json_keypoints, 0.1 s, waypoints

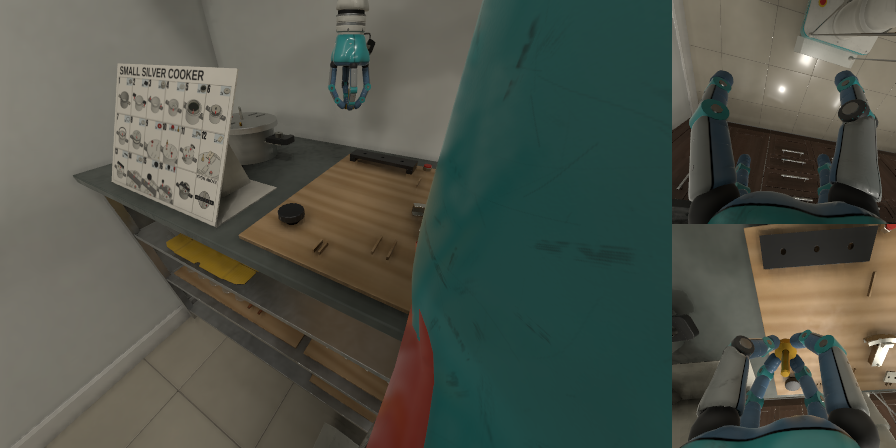R 392 -610 190, 0 0 -100, -65 76 0, 18, tips 0 -16 123, 18 0 123, 0 15 123, -14 0 122. L 299 298 157, 0 0 -100, -50 -87 0, 126, tips 0 73 123, 73 0 123, 0 -73 123, -73 0 123. Base. Head -60 38. Camera 117 -75 292, 40 -68 -61, -87 -50 0
{"right": {"points": [391.7, -609.3, 310.4, 404.4, -623.9, 190.5, 379.9, -595.4, 190.3], "thumb": [0.0, -15.7, 123.4], "index": [18.3, 0.0, 123.4], "middle": [0.0, 15.4, 123.0], "ring": [-13.8, 0.0, 122.3]}, "left": {"points": [299.0, 297.3, 277.1, 262.9, 234.3, 156.8, 335.8, 360.9, 157.3], "thumb": [0.0, 72.7, 123.1], "index": [72.8, 0.0, 123.1], "middle": [0.0, -72.8, 123.1], "ring": [-72.8, 0.0, 123.1]}, "base": [0.0, 0.0, 0.000], "head": [-1.047, 0.662]}

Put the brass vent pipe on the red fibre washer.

{"right": {"points": [393.5, -610.1, 308.9, 401.2, -619.2, 189.0, 386.3, -601.6, 188.9], "thumb": [1.0, -5.8, 119.1], "index": [2.3, -2.0, 115.4], "middle": [4.0, 3.2, 117.8], "ring": [-5.8, -2.0, 118.4]}, "left": {"points": [300.5, 297.5, 275.9, 264.4, 234.4, 155.7, 337.3, 360.9, 156.1]}, "base": [34.2, 0.0, -0.001], "head": [-1.044, 0.663]}
